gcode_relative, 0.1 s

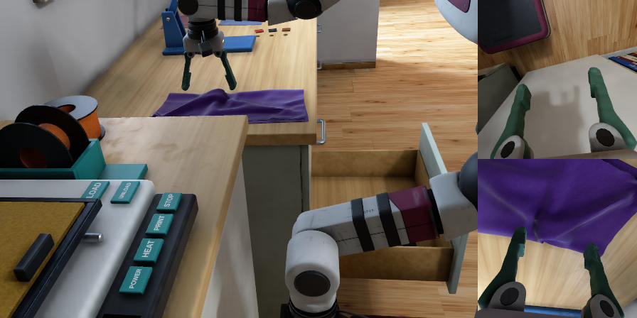R 534 -379 800, 2 0 -100, 100 0 2, 100. L 284 212 592, 0 0 -100, 0 100 0, 100. Camera 276 648 1239, 17 -83 -53, -99 -14 -9

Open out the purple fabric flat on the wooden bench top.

T1 G91 G1 X-8.8 Y8.6 Z9.6
